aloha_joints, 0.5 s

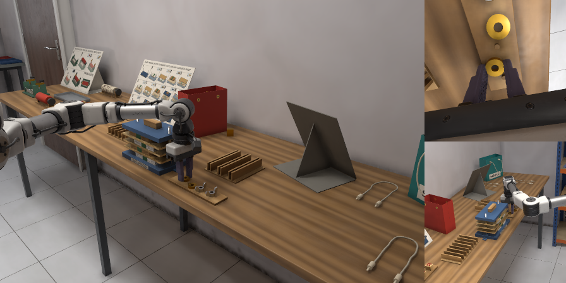R joints -31 84 86 95 -86 -94 -146, 752 -154 23, -2 -2 -100, -99 14 1, 25. Torso joints 555. Base. Camera -11 -850 550, 74 56 -37, 60 -80 -1
[-0.546, 1.469, 1.500, 1.663, -1.497, -1.642, -2.545, 0.23, 0.555, 0.000, 0.000, 0.000]

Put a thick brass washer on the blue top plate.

[-0.547, 1.499, 1.456, 1.666, -1.528, -1.682, -2.552, 0.00, 0.555, 0.000, 0.000, 0.000]
